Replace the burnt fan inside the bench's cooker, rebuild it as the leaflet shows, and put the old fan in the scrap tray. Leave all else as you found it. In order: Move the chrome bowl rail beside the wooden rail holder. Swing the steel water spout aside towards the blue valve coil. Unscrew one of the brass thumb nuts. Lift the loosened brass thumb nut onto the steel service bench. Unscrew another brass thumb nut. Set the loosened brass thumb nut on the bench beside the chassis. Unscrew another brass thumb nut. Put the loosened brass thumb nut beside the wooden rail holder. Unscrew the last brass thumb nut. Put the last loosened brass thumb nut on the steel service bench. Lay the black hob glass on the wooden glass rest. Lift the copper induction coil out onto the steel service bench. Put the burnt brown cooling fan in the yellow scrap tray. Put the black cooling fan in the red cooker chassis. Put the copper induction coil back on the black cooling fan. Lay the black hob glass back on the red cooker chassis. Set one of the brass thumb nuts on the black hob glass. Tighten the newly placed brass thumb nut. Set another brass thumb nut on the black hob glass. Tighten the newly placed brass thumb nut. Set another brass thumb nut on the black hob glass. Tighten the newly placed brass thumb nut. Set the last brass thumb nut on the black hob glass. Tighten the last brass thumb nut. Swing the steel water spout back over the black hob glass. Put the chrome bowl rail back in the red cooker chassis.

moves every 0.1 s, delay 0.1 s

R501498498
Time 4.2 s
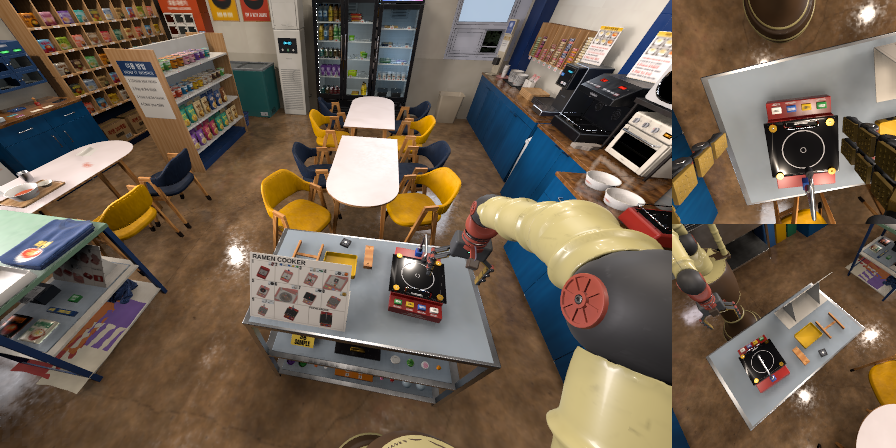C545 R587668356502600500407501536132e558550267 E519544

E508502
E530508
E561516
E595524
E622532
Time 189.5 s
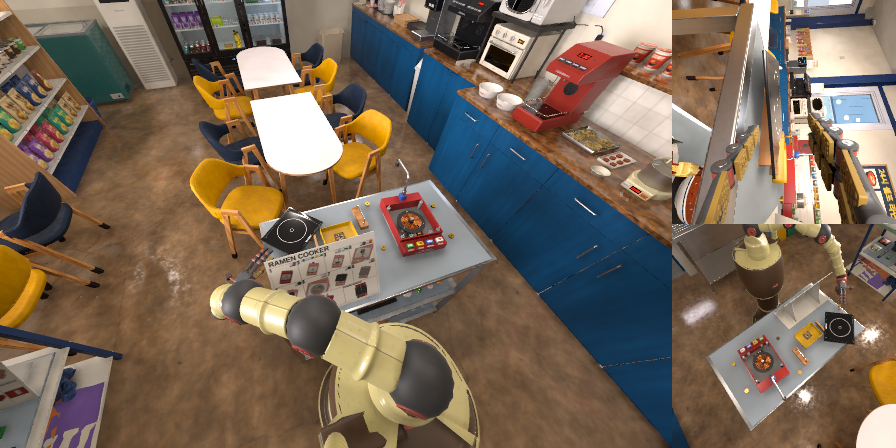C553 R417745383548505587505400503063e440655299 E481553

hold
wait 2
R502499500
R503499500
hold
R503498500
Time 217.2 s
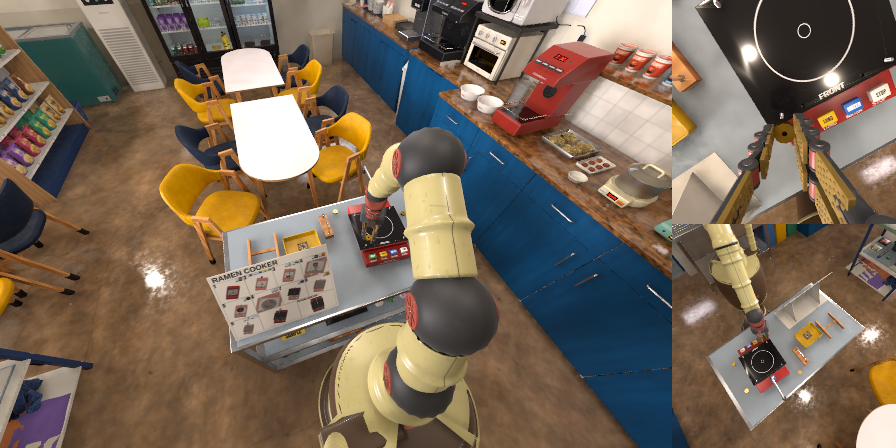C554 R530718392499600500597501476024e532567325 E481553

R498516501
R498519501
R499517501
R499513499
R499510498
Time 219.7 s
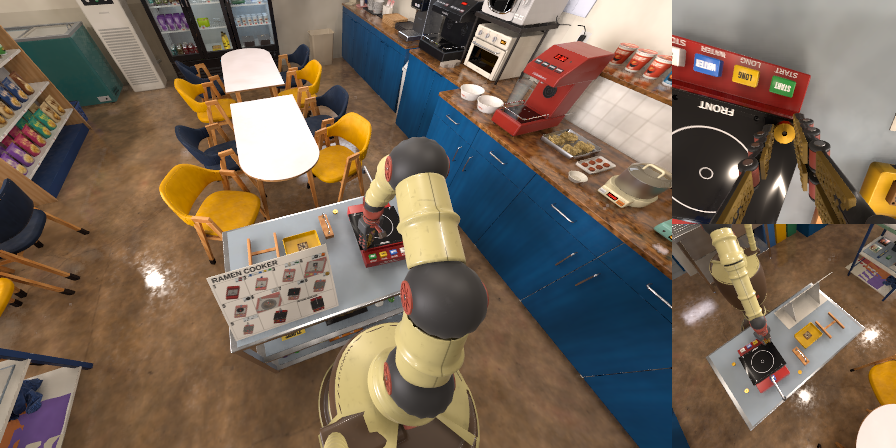C554 R529732391501600500405501470024e531576333 E481553

R498499497500559500500
R498499497500559500500
R498499497500559500500
R497499498500559500500
R497499498500559500500
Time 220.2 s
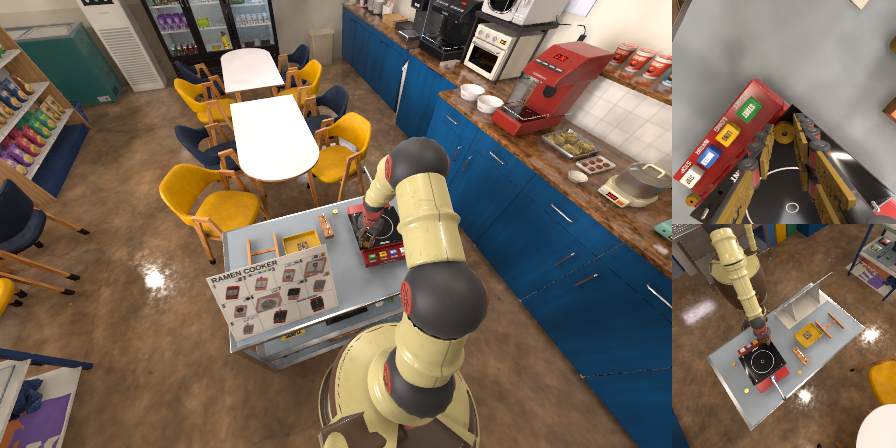C554 R528732392501600499431502572024e531576333 E481553

R497499499500558500500
R497499499500558500500
R497499499500559500500
R497499500500559501500
R497498500501559501500
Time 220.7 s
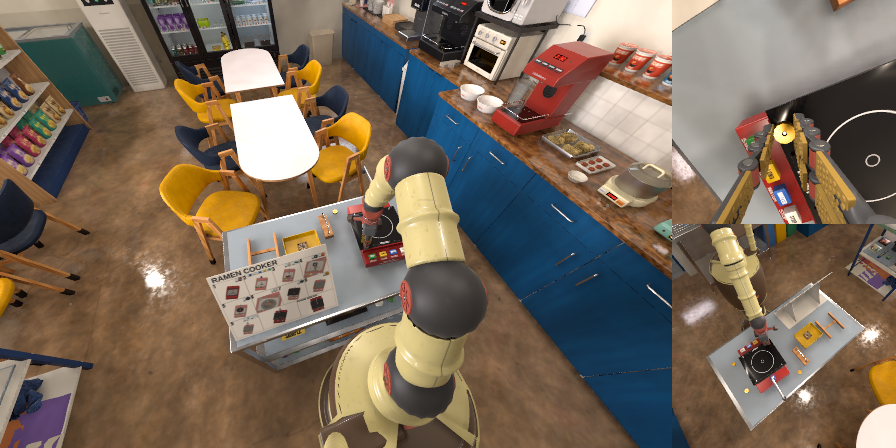C554 R527732393500600498534502594024e531576333 E481553

R497498500501559500500
R498498500500559500500
R498499500500555501515
R498499500501534500509
R498499500501512500500
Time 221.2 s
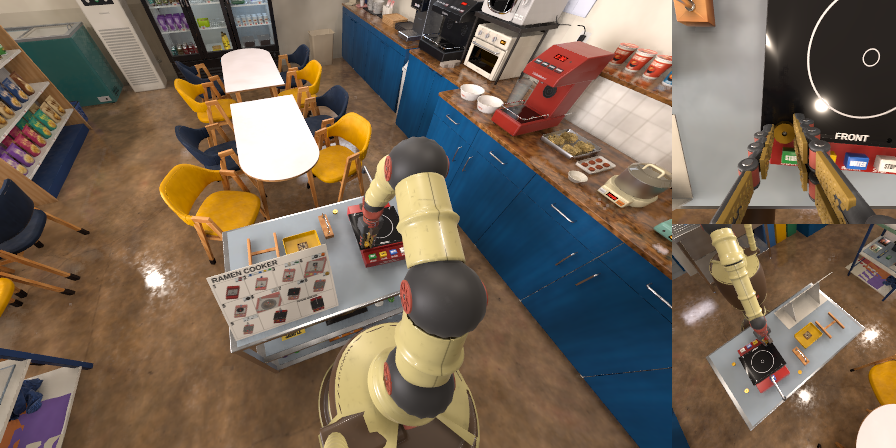C554 R528733393499600499597501526025e531576333 E481553

hold
hold
hold
R500497498500496500510
R500498498500475500500
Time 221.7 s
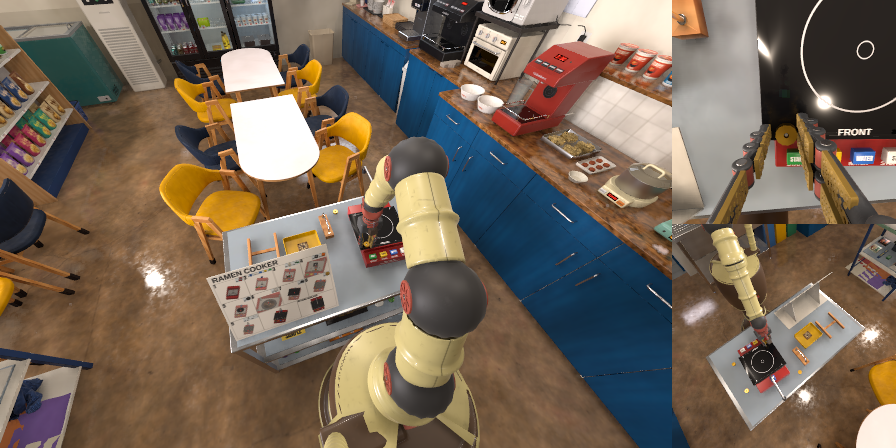C554 R528733393499600499596501527033e531576333 E481553

R500498499500453500500
R500498499500444500500
R500498499500442500500
R500499498500441500500
R501499498500441500500
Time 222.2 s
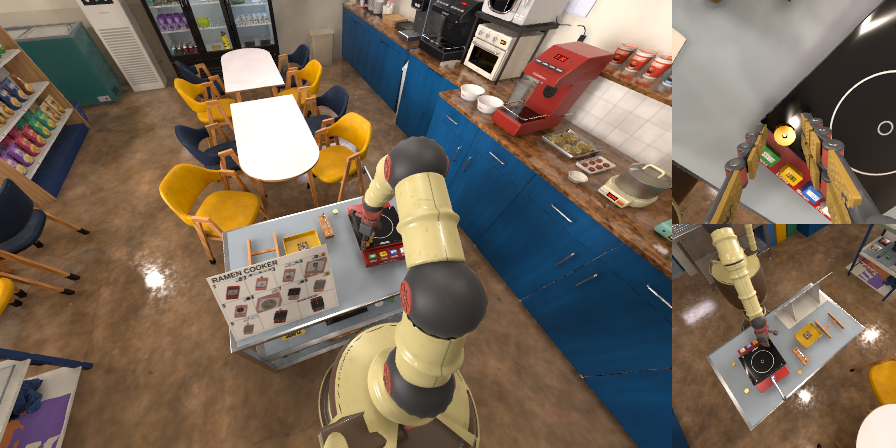C554 R527732393500600499529501596043e531576333 E481553

R501498498500442500500
R500498499500442500500
R500498500500442500500
R500499500500441500500
R501499499500441500500
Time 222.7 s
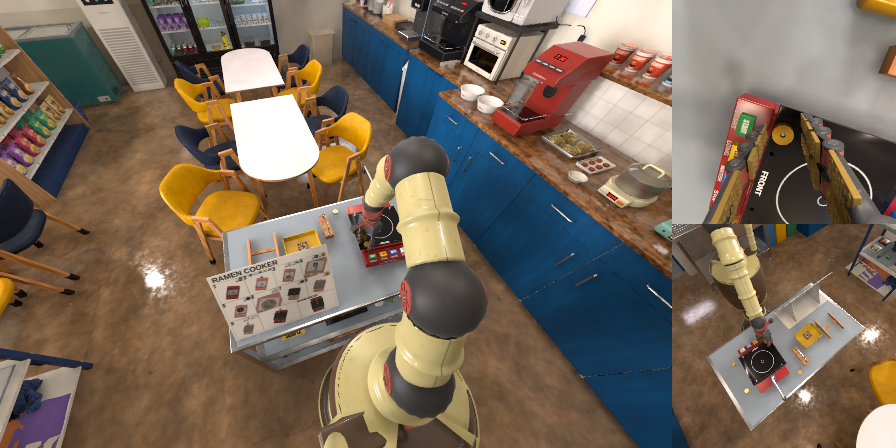C554 R527732392501600500427501569043e531576333 E481553

R501499498500442500500
R501498498500442500500
R501498499500442500500
R500498499500442500500
R500499499500441500500
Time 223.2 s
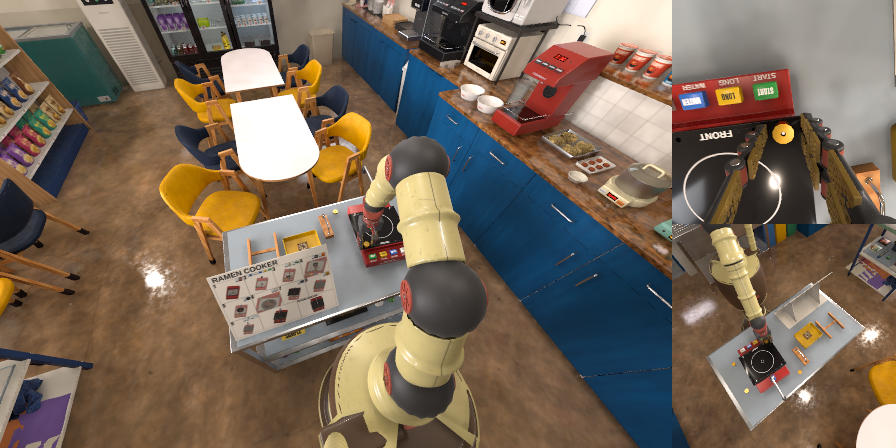C554 R529732391501600501406501466043e532576333 E481553

R500499499500441500500
R500498499500442500500
R500498499501442500500
R500499499501441500500
R500499498500441500500
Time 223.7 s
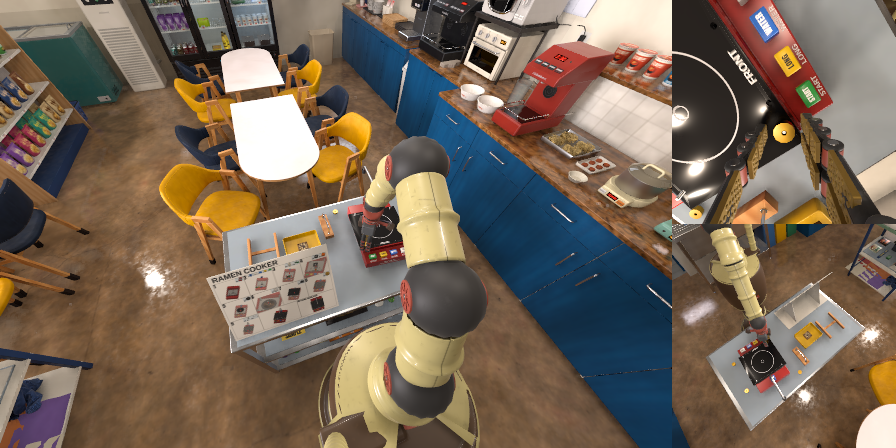C554 R530733392500600501489501401043e532576333 E481553

R499498499500442500500
R499498499500442500500
R500498499501442500472
R500499499501442500500
R500499499500446500500
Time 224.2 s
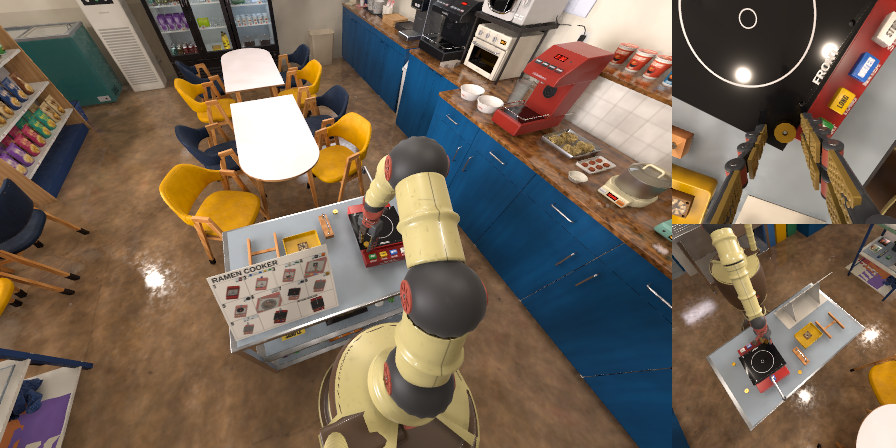C554 R529733393499600501584502445043e532576333 E481553

R499498499500466500500
R499498499500488500500
hold
hold
hold
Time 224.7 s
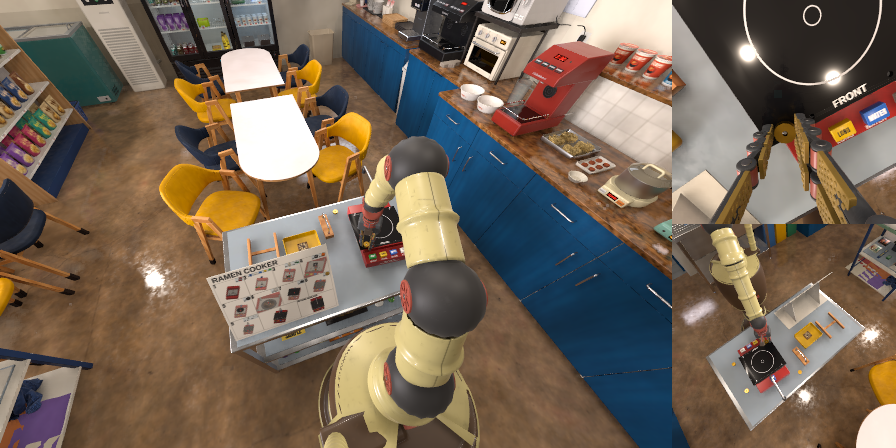C554 R529733393499600500596501473025e531576333 E481553

hold
R499498500500525500500
R499498500500549500500
R499498500501558500500
R499498499501559500500
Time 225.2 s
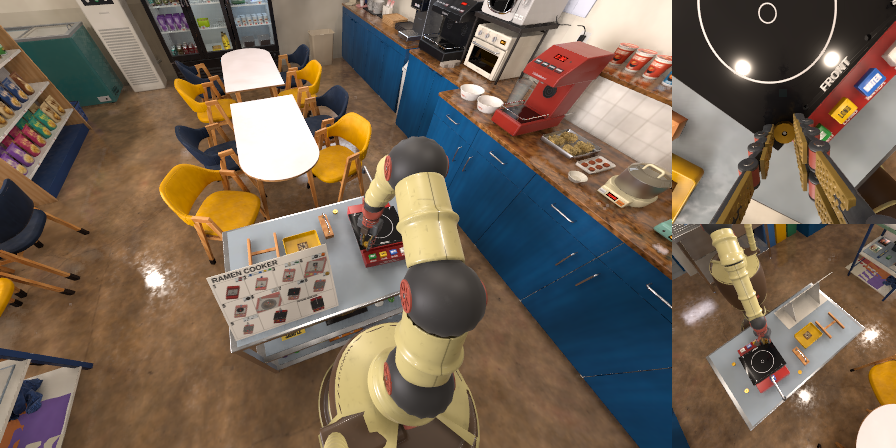C554 R529733393499600501566501425024e531576333 E481553

R499498499500560500500
R499497499500560500500
R499497499500559500500
R499497499500559500500
R499497498500560500500
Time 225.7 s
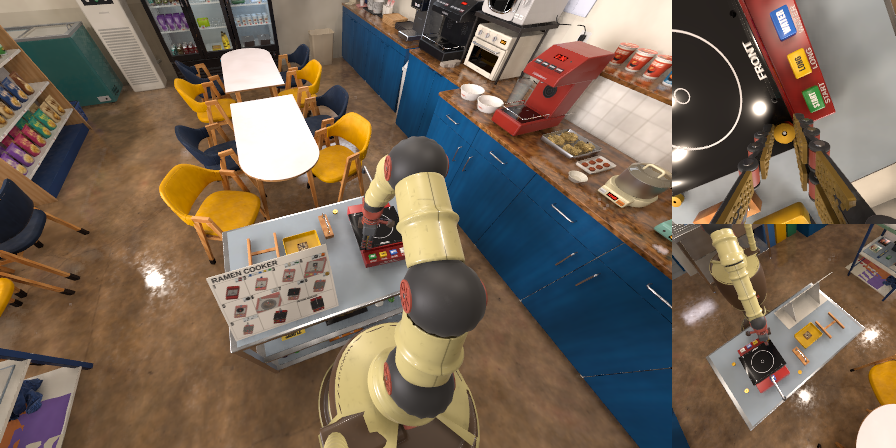C554 R529733392500600501463501407024e531576333 E481553

R498497498500560500500
R498497498500559500500
R498497498500559500500
R498497498500560500500
R498497498500560500500
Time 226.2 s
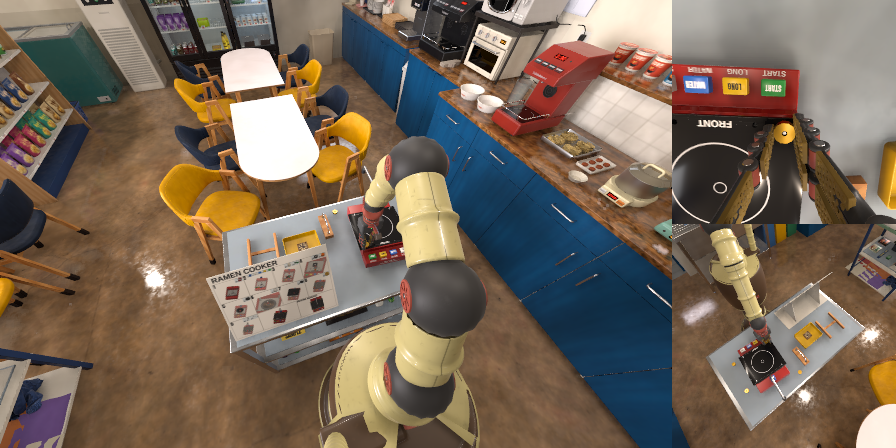C554 R528733391501600500400501492024e531576333 E481553

R498497498500560500500
R497497498500559500500
R497498498500559500500
R497498499500560500500
R497498499500560500500
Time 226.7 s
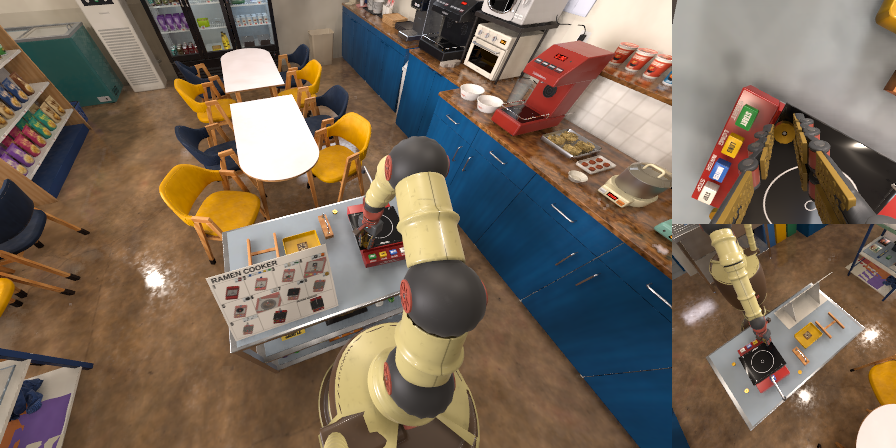C554 R527733392501600499449501586024e531576333 E481553

R497498499500559500500
R497498500500559500500
R497498500500560500500
R497498500500560501500
R497498500500559501500
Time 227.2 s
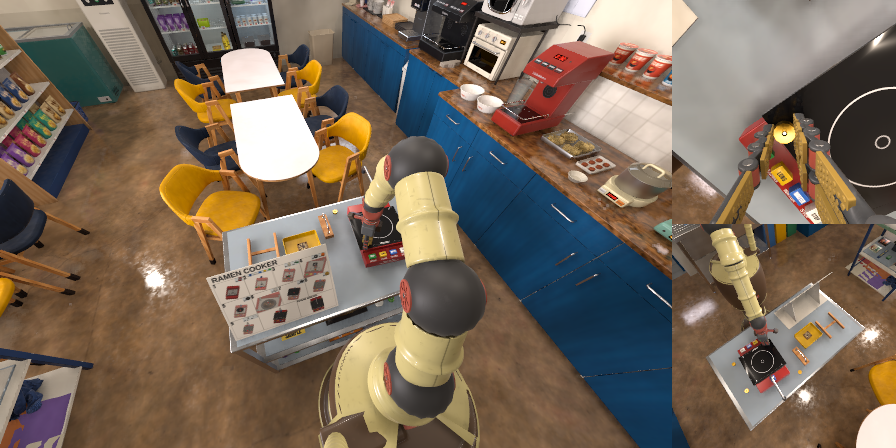C554 R528733393500600498554501584024e531576334 E481553

R498498500501559500500
R498498499501555500514
R498498499501535500509
R498498499500513501500
hold
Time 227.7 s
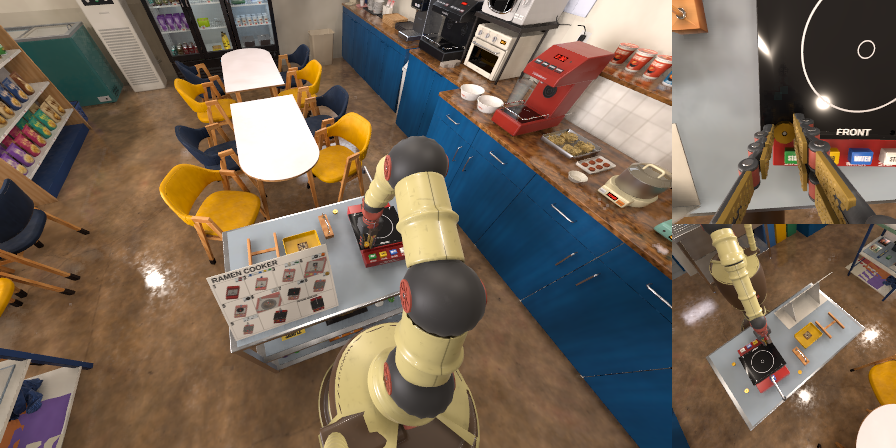C554 R528733393499600499597501525026e531576334 E481553

hold
hold
R500498499501496500510
R501498499501476500500
R501498499500454500500
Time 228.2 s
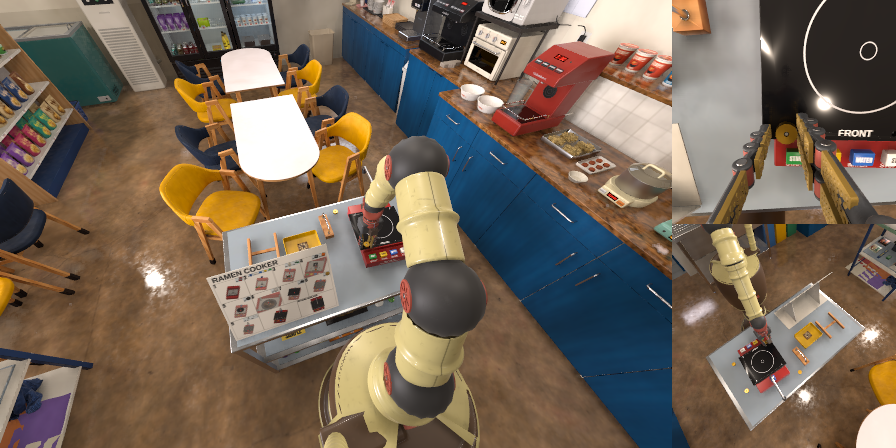C554 R528733393498600499592502539033e531576333 E481553

R500498499500444500500
R500499500500442500500
R500498499500441500500
R500498499500441500500
R500498499500442500500
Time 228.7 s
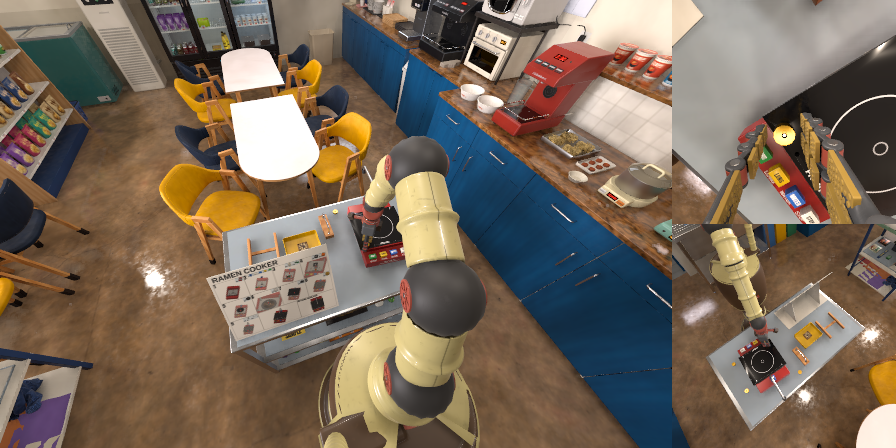C554 R527733393500600498507502600043e531576333 E481553

R500498499500442500500
R500498499500441500500
R500498499500441500500
R500499499500442500500
R501499499500442500500
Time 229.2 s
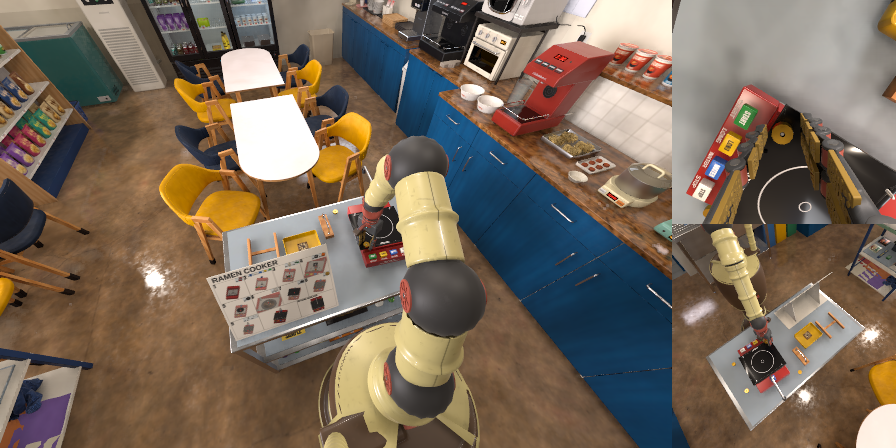C554 R528733392502600499414502551043e531576334 E481553

R501499499500442500500
R500498499500442500500
R499499498500441500500
R499499499500441500500
R500499499500442500500
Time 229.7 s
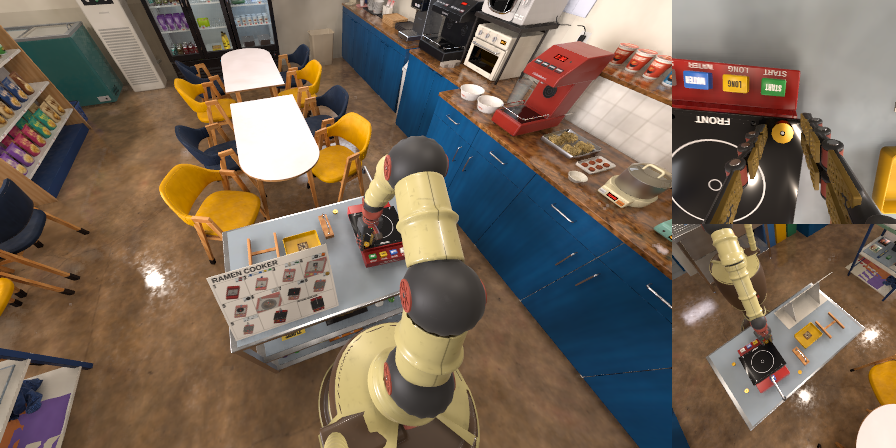C554 R529733391501600501416501446043e531576334 E481553

R500498499500442500500
R500498499500442500500
R500497499500442500500
R501497499500441500500
R501498499500441501500
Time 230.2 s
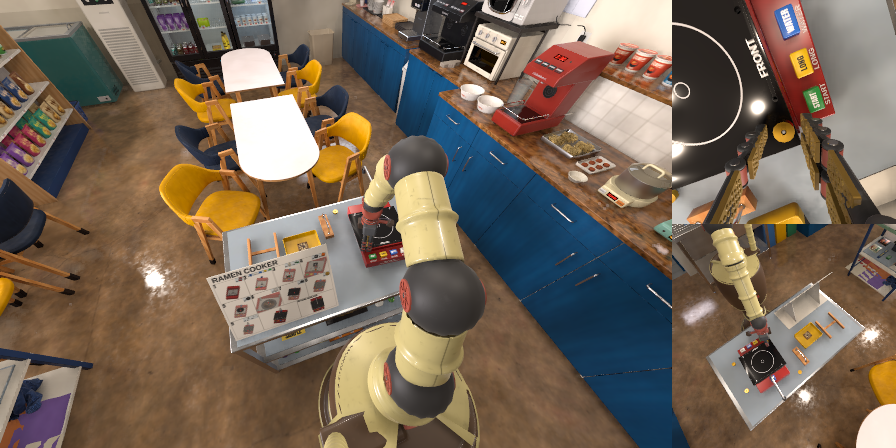C554 R529733392500600501511501401043e531576334 E481553

R500498499500442501500
R500498499501442500472
R500498499501442500500
R500499498500446500500
R500499498500466500500
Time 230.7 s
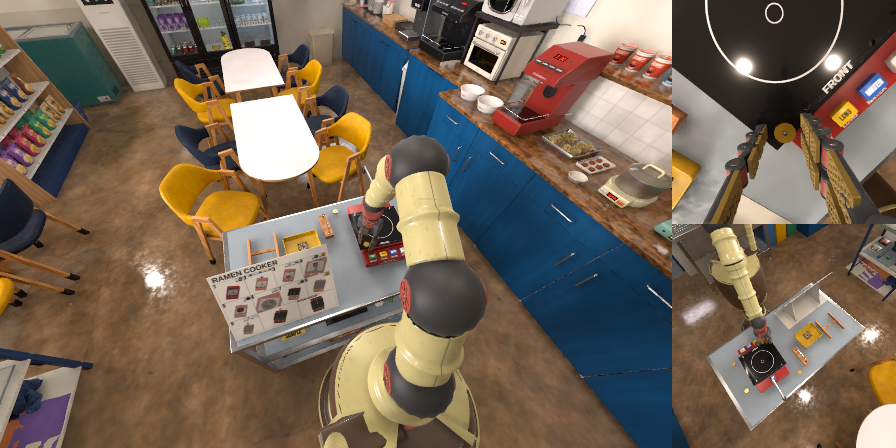C554 R529733393499600500593501463041e531576334 E481553

R500498499500488500500
hold
hold
hold
hold
